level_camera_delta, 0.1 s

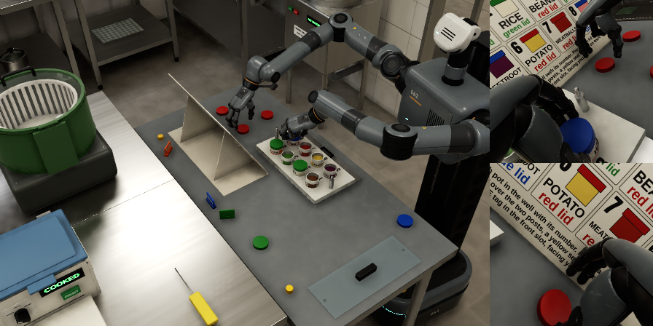R -48 1301 1625, 0 100 0, -76 0 -65, 66, tips 16 6 124, 27 88 125, 6 88 125, -13 40 67. L 145 1282 1516, -7 96 27, 99 5 11, 43, tips 17 -15 123, 26 -75 124, 6 -75 124, -14 -43 56. Base. Camera 1349, -2 68 73, 100 3 0

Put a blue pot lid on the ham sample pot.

R500500500500500500501t500500500i500500500m500500500r500500500 L500502500500500500485t501491499i500504500m500504499r500501501 B500500500
